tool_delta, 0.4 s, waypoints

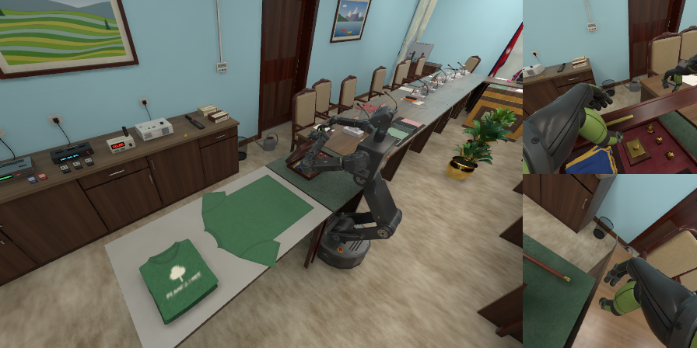R 641 1039 1999, 0 100 0, -67 0 74, 31, tips 15 24 125, 24 69 126, 7 70 126, -10 40 66, -21 39 60. L 493 893 1634, 24 82 52, 65 26 -71, 59, tips 15 -10 124, 21 -83 125, 4 -84 125, -12 -84 122, -28 -86 109. Base. Camera 1147, 2 62 79, 100 -4 0

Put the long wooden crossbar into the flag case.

R500499501500500500498t500501500i500499500m500498500r500500500l500500500 L494528506508501506499t500498500i500500500m500500500r500500500 B500500500
